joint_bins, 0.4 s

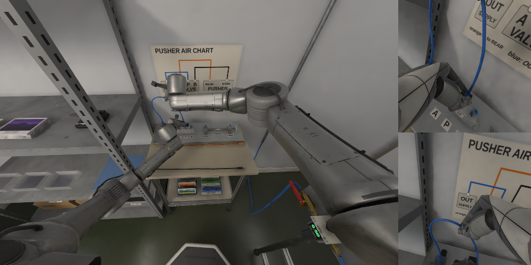R joints 91 12 -89 65 39 -46 108, 803 224 281, 22 43 -88, 97 -2 23, 0, tips 17 43 135, 18 56 136, 7 49 67, -11 46 60. L joints 31 21 -35 82 -8 -49 127, 807 147 96, 61 -60 -52, -64 -76 14, 1, tips 16 -37 134, 18 -61 135, 7 -48 70, -11 -45 62. Torso joints 814. Base. Head 3 44. Camera 139 6 666, 71 4 -70, 5 -100 0

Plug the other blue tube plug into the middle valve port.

127 130 128 130 127 128 128 0 128 128 128 128 128 128 128 128 128 128 128 128 133 125 120 124 112 112 120 0 128 128 128 128 128 128 128 127 128 128 127 127 128 128 128 128 128 128
